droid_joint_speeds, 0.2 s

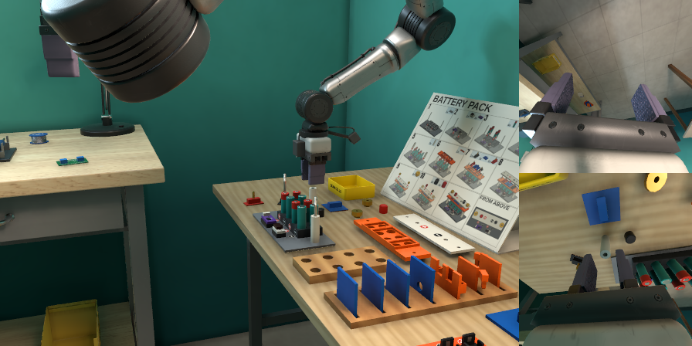R joints -23 51 -23 102 36 -60 -3, 219 -409 84, 0 0 -100, -51 86 0, 33. L joints 38 35 -43 117 56 -115 57, 442 193 394, 0 0 -100, 0 100 0, 94. Torso joints 583. Base. Camera 56 836 439, 22 -94 -26, -97 -23 -1

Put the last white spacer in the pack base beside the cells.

[0.06, -0.09, -0.06, -0.16, -0.04, 0.07, -0.06, 0.65, 0.00, 0.00, 0.00, 0.00, 0.00, 0.00, 0.00, 0.00, 0.000, 0.000, 0.000, 0.00]
